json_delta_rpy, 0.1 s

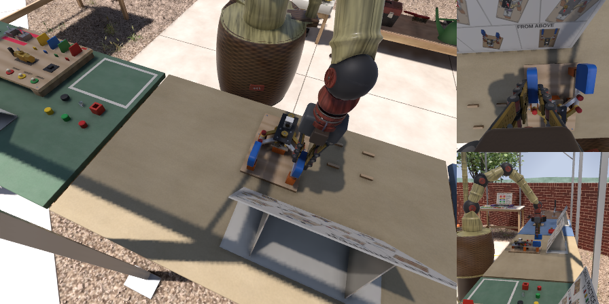R 601 115 968, 0 0 -100, -32 -95 0, 19. Base. Camera 950 -89 1501, -55 -1 -83, -7 100 4

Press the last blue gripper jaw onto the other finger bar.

{"arm": {"position": {"x": -0.2, "y": 0.1, "z": -1.4}, "grip": 0.07}}
